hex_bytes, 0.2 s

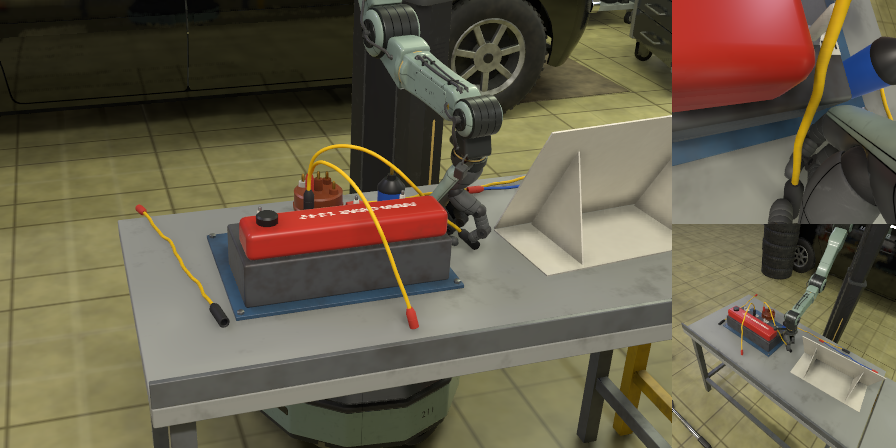R 261 824 1521, 45 88 -15, -71 46 53, 13, tips 22 34 128, 23 80 129, 8 54 77, -13 51 69. Base. Camera 843, 1 46 89, 100 -2 0

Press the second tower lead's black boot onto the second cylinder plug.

7FB7F6806800800800E3E8008008008047F280A8007F383F8007F3837800800800
